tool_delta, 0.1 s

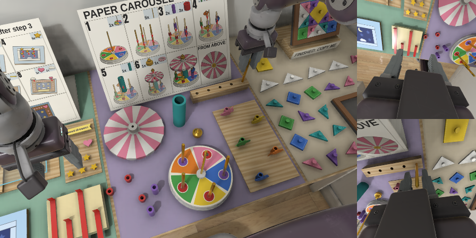R 209 564 533, 0 100 0, 95 0 31, 26. L -229 446 168, 0 100 0, 95 0 31, 60. Base. Camera 1469, 0 86 52, 100 0 0

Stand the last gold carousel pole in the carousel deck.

R500500500500500500474 L500500500 B500500500
